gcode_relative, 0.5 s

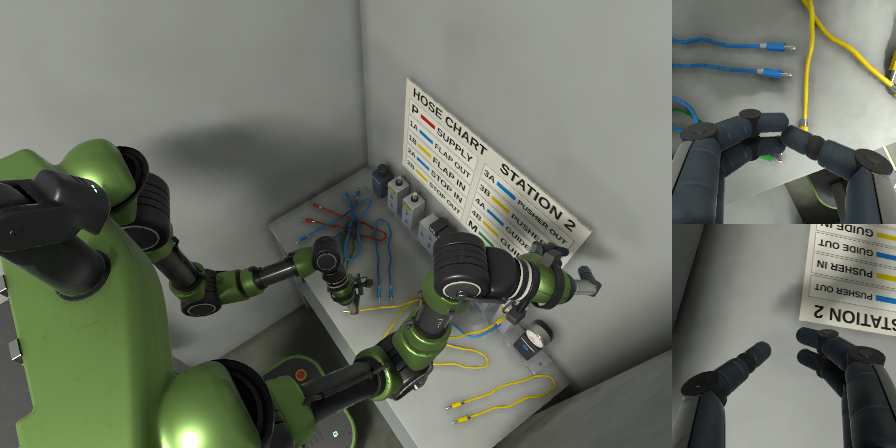R 644 -296 617, 82 0 -57, -15 97 -21, 24, tips 0 -21 145, 12 20 147, -12 20 147. L 432 51 89, 36 0 -93, -52 -83 -20, 0, tips 0 6 128, 12 -5 130, -12 -5 130. Base. Camera 212 -380 1277, 22 48 -85, 83 -54 -10

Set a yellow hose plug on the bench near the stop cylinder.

T1 G91 G1 X0.0 Y0.0 Z0.0 A0.0 B0.0 C0.0 S23.8
T2 G91 G1 X-21.9 Y-3.1 Z-35.1 A-0.2 B15.4 C4.3 S19.9
T2 M100 (thumb) 0.0 8.0 -0.2
T2 M100 (index) 0.0 -8.2 -0.2
T2 M100 (middle) 0.0 -8.2 -0.2
